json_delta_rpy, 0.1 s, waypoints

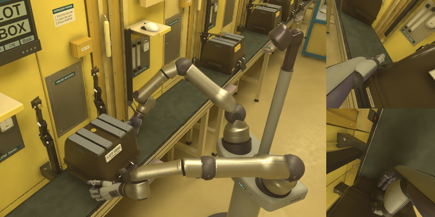R 611 -411 842, 91 40 -12, -11 -6 -99, 45, tips 16 21 137, 25 82 138, 5 82 138, -15 83 134. L 757 -149 832, -2 -94 -34, -93 -11 35, 0, tips 71 -106 88, 27 -98 126, 6 -103 133, -16 -97 127. Camera 917 871 1940, -33 -75 -57, -92 39 2

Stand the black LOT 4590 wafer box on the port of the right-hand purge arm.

{"right": {"position": {"x": 5.9, "y": 2.7, "z": 0.7}, "rotation": {"roll": -0.2, "pitch": 0.0, "yaw": 0.0}, "thumb": {"thumb_x": 0.1, "thumb_y": -0.2, "thumb_z": 0.0}, "index": {"index_x": -0.4, "index_y": 0.6, "index_z": 0.1}, "middle": {"middle_x": 0.0, "middle_y": -0.2, "middle_z": 0.2}, "ring": {"ring_x": -0.4, "ring_y": 0.2, "ring_z": 0.0}}, "left": {"position": {"x": -3.9, "y": -7.6, "z": -0.4}, "rotation": {"roll": -0.1, "pitch": 0.0, "yaw": 0.0}, "thumb": {"thumb_x": 0.1, "thumb_y": 0.1, "thumb_z": 0.0}, "index": {"index_x": -0.2, "index_y": 0.1, "index_z": -0.4}, "middle": {"middle_x": 0.0, "middle_y": 0.2, "middle_z": 0.0}, "ring": {"ring_x": 0.2, "ring_y": 1.0, "ring_z": 0.1}}}
